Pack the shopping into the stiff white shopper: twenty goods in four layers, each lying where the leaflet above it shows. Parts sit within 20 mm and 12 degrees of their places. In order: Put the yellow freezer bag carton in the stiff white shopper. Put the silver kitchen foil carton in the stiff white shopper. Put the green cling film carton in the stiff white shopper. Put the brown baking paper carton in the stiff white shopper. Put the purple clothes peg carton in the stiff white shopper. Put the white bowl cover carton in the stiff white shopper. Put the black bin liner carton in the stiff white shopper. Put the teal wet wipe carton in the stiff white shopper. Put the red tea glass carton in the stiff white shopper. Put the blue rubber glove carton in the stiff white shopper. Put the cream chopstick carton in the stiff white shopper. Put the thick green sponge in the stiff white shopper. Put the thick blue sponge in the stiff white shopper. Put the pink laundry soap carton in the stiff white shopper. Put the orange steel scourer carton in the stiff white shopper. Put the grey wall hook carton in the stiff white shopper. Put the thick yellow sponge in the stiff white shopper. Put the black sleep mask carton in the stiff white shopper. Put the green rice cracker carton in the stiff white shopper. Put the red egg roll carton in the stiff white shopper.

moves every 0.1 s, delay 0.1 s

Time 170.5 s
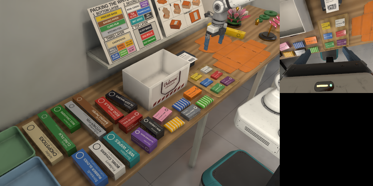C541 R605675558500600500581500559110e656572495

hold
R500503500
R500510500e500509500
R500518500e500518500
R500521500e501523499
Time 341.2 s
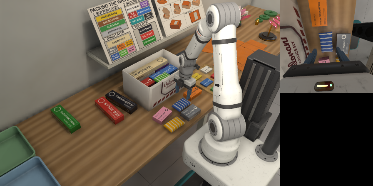C541 R560724508500600500569500427066e573589456

hold
hold
hold
R501508500
R502518501
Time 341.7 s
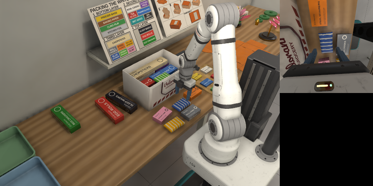C541 R560725508500600500569500427066e573589457

R502530501
R502534502
R501530501
R500521501
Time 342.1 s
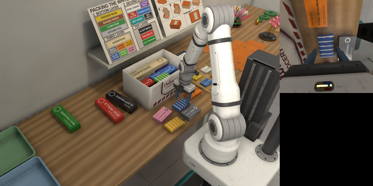C541 R561736508500600500569500427066e571595466

R500511500
hold
hold
R500500500500500500484
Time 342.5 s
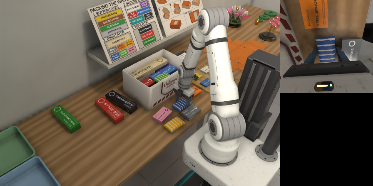C541 R561741508500600500569500427066e570598471

hold
hold
hold
R500497500
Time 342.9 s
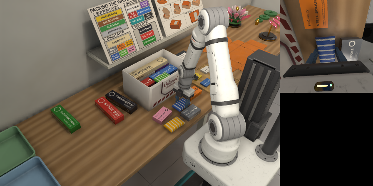C541 R561742508500600500569500427057e570598471

R500487500
R500476500500500500490
R500470499
R500471499
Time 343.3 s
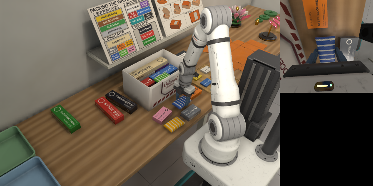C541 R561735508500600500569500427057e571595467

R499481500
hold
hold
hold
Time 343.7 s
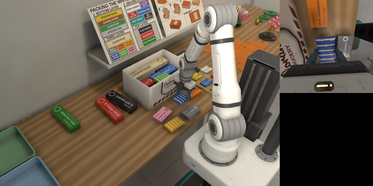C541 R561729508500600500569500427057e573591461

hold
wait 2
R499491500
R497480501
R493465502
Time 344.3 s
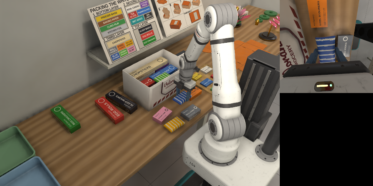C541 R561727508500600500569500427057e573591460

R490455503
R486448504
R482448504
R477451506
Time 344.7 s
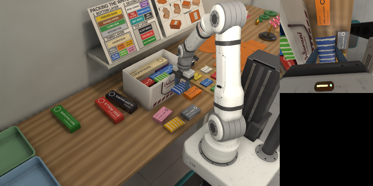C541 R556708509500600500569500427057e575585448

R471454507500501500500
R464460509
R457469510
R451481512
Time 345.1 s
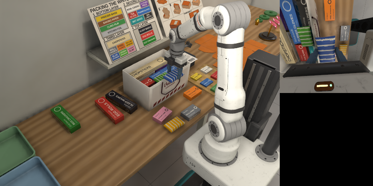C541 R544691512501600500568500427057e574582440

R448492513
R448503513
R451510512
R463511509
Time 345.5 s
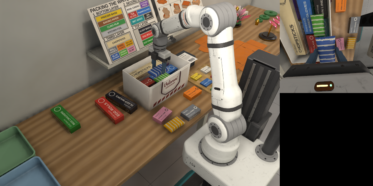C541 R524688517501600500568499427057e566585445

R476509506
R488505503
R494503502
hold
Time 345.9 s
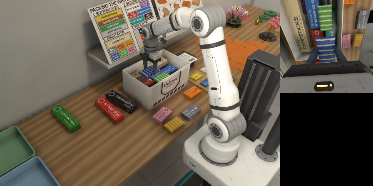C541 R514691520500600500568500427057e559589450

hold
hold
R500508499
R500519499
R501535499
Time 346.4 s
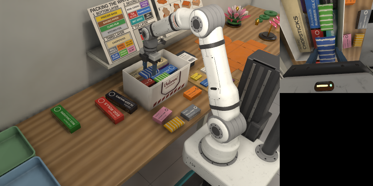C541 R514694519500600500568500427057e559589451

R501543499
R503544497
R504536496
R504525496
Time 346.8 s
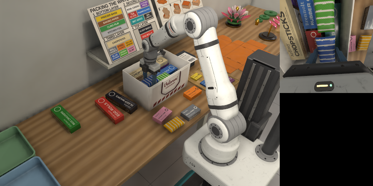C541 R515710519500600500568500427057e555594457

R502516498
R500508500
R500504500
R500502500
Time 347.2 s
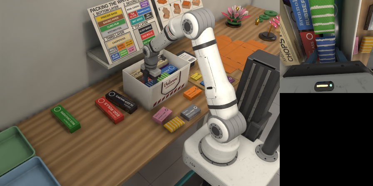C541 R516716518500600500568500427057e553596460

hold
hold
R500502500500500500515
R500502500500500500508
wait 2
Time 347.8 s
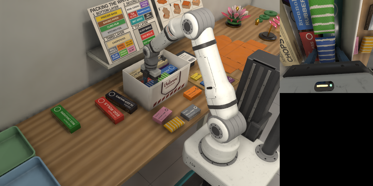C541 R516716518500600500568500427069e553596460

hold
hold
R499494500
R499484500
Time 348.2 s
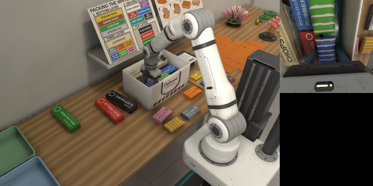C541 R515716518500600500568500427065e553596460

R499470502
R498457504
R501449503
R509449499500499500500
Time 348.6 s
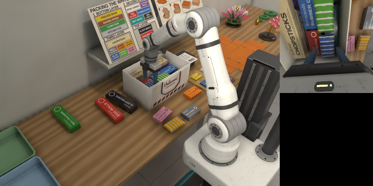C541 R515703519500600500568500427065e556593456

R523459491500499500507
R538474482500498500500
R548491474499497500500
R550503469499497500500
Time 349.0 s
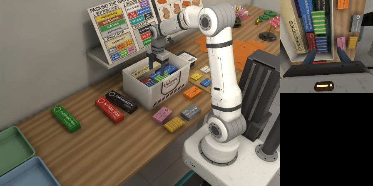C541 R526689514499600500570501428072e565585445

R544516466500497499500
R534528463500496499500
R519540463500495499500
R503547467500496500500
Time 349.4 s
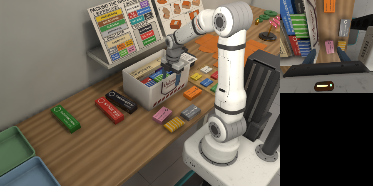C541 R542697500500600500573500432072e573581435

R489551472500496500500
R480551476499497500500
R479545481
R482534487500498500500
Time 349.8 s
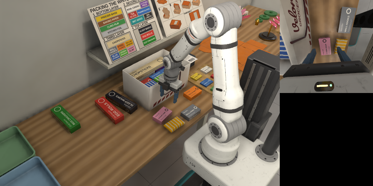C541 R537717490500600500576500436072e568583441

R488521492
R493511497
R497504499
hold
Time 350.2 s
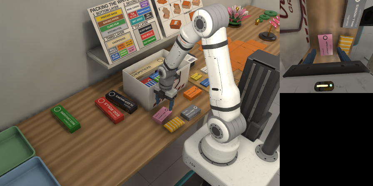C541 R533725487500600500577500437072e560587447

hold
hold
R500509500
R499519500
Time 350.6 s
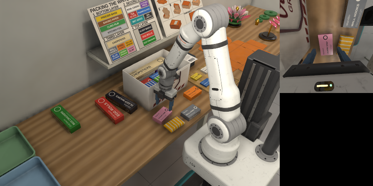C541 R533725487500600500577500437072e560587447

R499530499
R498533499
R499530499
R499522500
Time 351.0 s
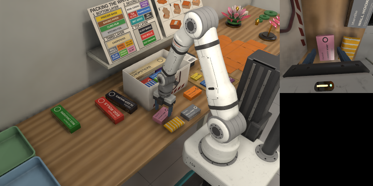C541 R532737487500600500577500437072e555592455

R500511500
hold
R500500500
R500500500500500500480
hold
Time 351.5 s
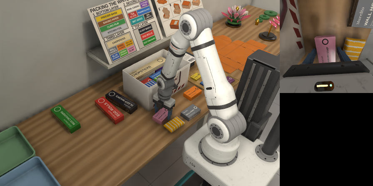C541 R532741487500600500577500437072e551596459

hold
hold
hold
hold
